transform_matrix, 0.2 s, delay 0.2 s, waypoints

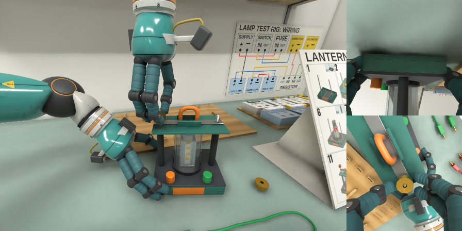R 435 -66 980, 0 0 -100, -79 61 0, 28, tips 0 -23 145, 12 22 147, -12 22 146. L 436 -63 844, -19 -69 -69, 96 -27 0, 103, tips 0 60 146, 12 -60 147, -12 -60 147. Base. Head -16 24. Camera 197 -25 1077, 88 -25 -41, -27 -96 0
right matrix: -0.611 -0.792 0.001 0.435 -0.792 0.611 -0.002 -0.066 0.001 -0.002 -1.000 0.980; gripper: 0.028; thumb: 0.000 -0.023 0.145; index: 0.012 0.022 0.147; middle: -0.012 0.022 0.146
left matrix: 0.188 0.964 -0.190 0.436 0.669 -0.267 -0.694 -0.063 -0.720 0.003 -0.694 0.844; gripper: 0.103; thumb: 0.000 0.060 0.146; index: 0.012 -0.060 0.147; middle: -0.012 -0.060 0.147
base: 0.000 0.000 0.000
head: -0.278 0.419

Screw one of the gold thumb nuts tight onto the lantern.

right matrix: -0.129 -0.992 0.002 0.436 -0.992 0.129 -0.001 -0.065 0.001 -0.002 -1.000 0.978; gripper: 0.027; thumb: 0.000 -0.021 0.145; index: 0.012 0.020 0.147; middle: -0.012 0.020 0.146
left matrix: 0.189 0.962 -0.197 0.436 0.670 -0.273 -0.690 -0.063 -0.718 -0.002 -0.697 0.844; gripper: 0.089; thumb: 0.000 0.023 0.145; index: 0.012 -0.028 0.147; middle: -0.012 -0.028 0.147
head: -0.277 0.418
